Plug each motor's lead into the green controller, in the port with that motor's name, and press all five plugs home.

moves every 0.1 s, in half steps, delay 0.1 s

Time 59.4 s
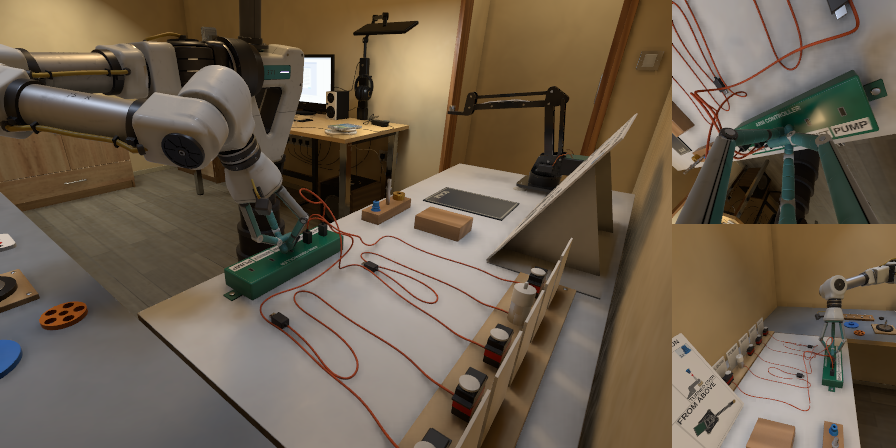C524 R477577398524590537404517521010t500499695i481490687m511502692e371505373

Rt500496504m487499507
Rt500498503
Rt500501500i514507506m496496501
R501498503t500504498i509504504m502493499
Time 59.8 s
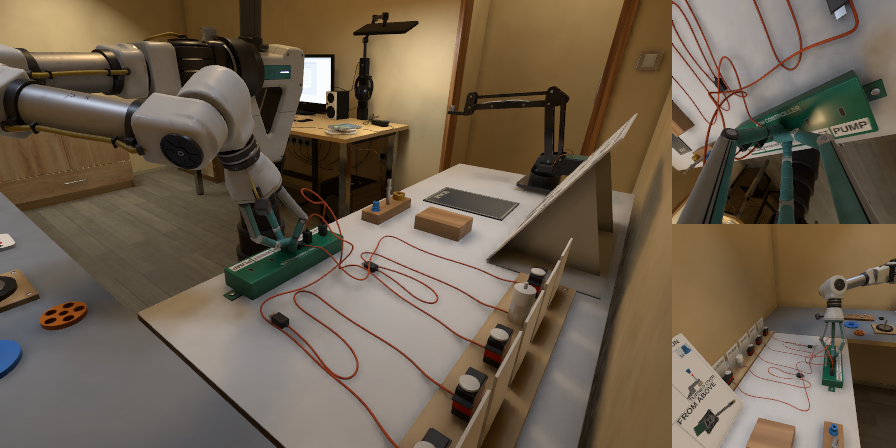C524 R477577397524590537404517521004t500493700i488495693m501505699e371505373

hold
Rt500505498m502493498
R501496503
R499488504t500501499i513506505m498495499
R498476503t500493500i521511506m489501500
R492462504t500488500i528514506m482504501
R486454507t500489500i527515506m483504501
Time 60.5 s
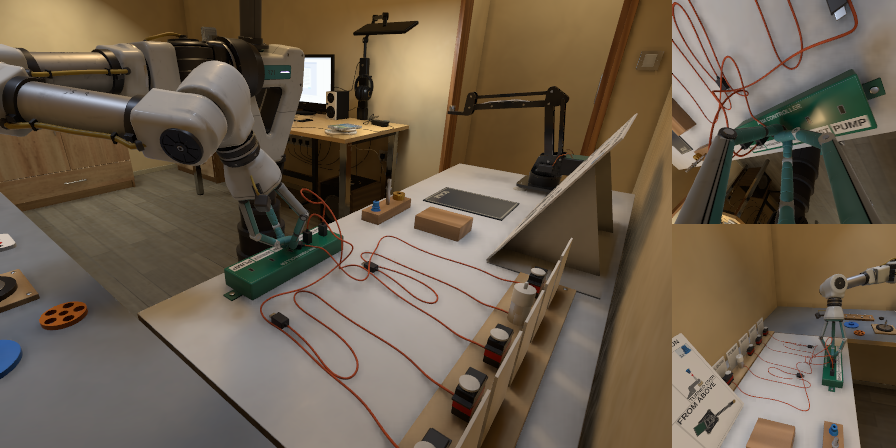C524 R477575398524590537404517521004t500489700i496498695m495508699e371504373

R477450509
R471454512m497501500
R470462514
R470472514
